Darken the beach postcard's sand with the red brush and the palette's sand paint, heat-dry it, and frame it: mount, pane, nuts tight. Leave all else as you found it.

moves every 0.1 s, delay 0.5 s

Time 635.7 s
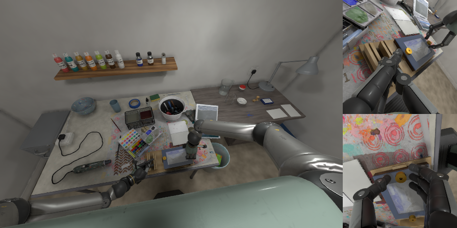C552 R535712330500600500523500403038t500471645i523527646m500527646r477527646e595601308 L469706308558547566581458459000t500477642i523497654m500466658r477491655e384613244 E491552

R501500500500480500500m500499500r500501501 Lr503504499
R501500499 Lr503504499
Lr503504499
Lr503504499
Rt500503500i500497500m500496499r500497500 Lr503504499
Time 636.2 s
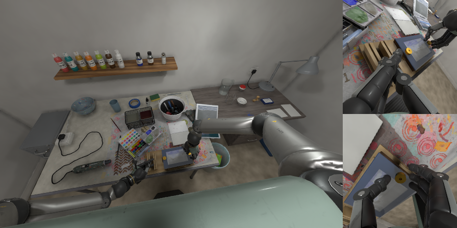C552 R535711330500600500592500461038t500471645i523527646m500528647r477526646e593595314 L469706308558547566581458459000t500477642i523497654m500466658r477491655e384613243 E491552

R500500498t500502500i500499500m500498500r500499500 Lr503504499
R499500498t500507498i500497499m500496499r500496499 Lr503504499
Rt500513496i500494499m500493498r500493498 Lr503504499
Rt500517495i500492498m500491498r500491498 Lr503504499
R501500499i500492499m500492499r500492499 Lr503504499
Rt500493503i500502502m500503502r500504502 Lr503504499
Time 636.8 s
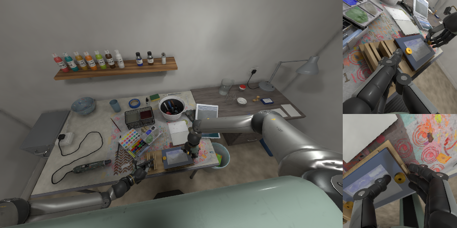C552 R534711330500600500595500470034t500473645i523525646m500525646r477525646e593595314 L469706308558547566581458459000t500477642i523497654m500466658r477491655e383613244 E491552

Rt500489503i500505502m500503501r500506502 Lr503504499
Rt500494502i500501501m500502500r500500501 Lr503504499
Rt500498501i500496500r500497501 Lr503504499
Rt500499501 Lr503504499
Ri500496500r500496500 Lr503504499
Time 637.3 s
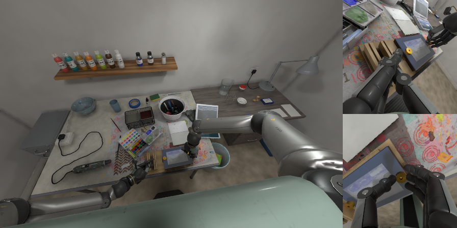C552 R534711330500600500595500470020t500483643i523518645m500521646r477517645e592595314 L469706308558547566581458459000t500477642i523497654m500466658r477491655e384613243 E491552

Rt500505499i500499500m500497500r500498500 Lr503504500
Rt500515495i500494498m500492498r500493498 Lr503504500
Rt500524490i500489496m500487496r500489496 Lr503504499
Rt500522490i500488496m500487496r500488496 Lr503507498
R501499500500510501500m500484496r500491497 L503501500500500500500r503510497
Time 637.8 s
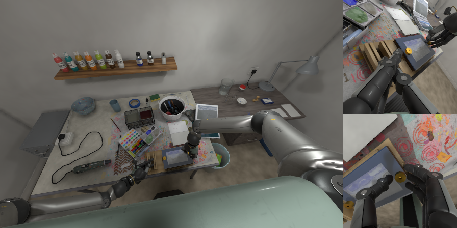C552 R534711330500600500595500470029t500476645i523517646m500523646r477517647e592595314 L469706308558547566581458459000t500477642i523497654m500466658r477491655e383613244 E491552

R502500499500527500500t500517493i500495499m500481495 Lr503502500
R502500498500539500500t500514494 Lr503498500
R502501498500543500500t500511496i500499500m500481494 Lr503496501
R502501498499544501500t500508497i500501501m500484495r500501501 Lr503495501
R501501498499544501500t500505499i500503502m500486496r500503502 Lr503494501
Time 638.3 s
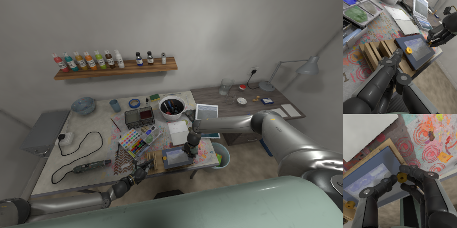C552 R534711330500600500594500465018t500487642i523505643m500523647r477505643e593595314 L469706307558547566581458459000t500477642i523497654m500466658r477496655e384613243 E491552

R500501497500543500500t500503499i500504502m500487496r500504502 Lr503494501
R500501497500544500500t500501500i500505502m500489497r500505502 Lr503493500
R499501497500534500500t500500501i500505502m500490498r500505502 Lr503492500
R499501498500517500500t500500501m500491498 Lr503492500
Rt500501500i500503501m500492498 Lr503491500
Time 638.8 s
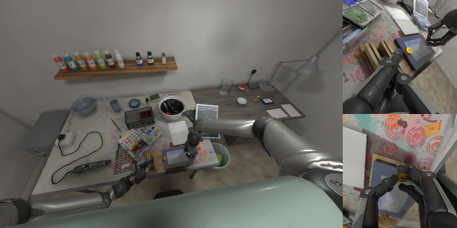C552 R534711330500600500543500410017t500487643i523504643m500523647r477504643e595600309 L469706307558547566581458459000t500477642i523497654m500466658r477497654e383613243 E491552

Rm500493498r500502500 Lr503491500
Rt500502499i500502500m500494498 Lr503490500
R500501500500508501500t500501500m500495499r500502501 Lr503489500
R501500500500522501500t500502499m500494498 L502502500r503487500
R501500500500532500500t500505498i500499500m500493498r500499500 Lr503485500
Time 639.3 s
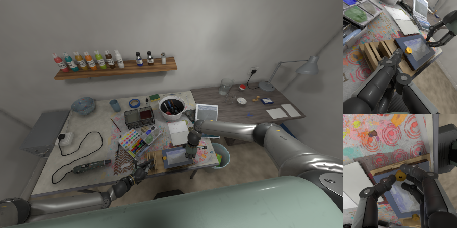C552 R534711330500600500497500400020t500483645i523510646m500520647r477509645e596604306 L469706308558547566581458459000t500477642i523497654m500466658r477496655e383613244 E491552

R502500499500535500500m500494498 Lr503483500
R503500499500535500500r500499500 Lr503483500
R503500498499535500500e501505494 Lr503481501
R503500498500527500500 Lr503487502
R502500498500513500500 Lr503488502
Lr503490503
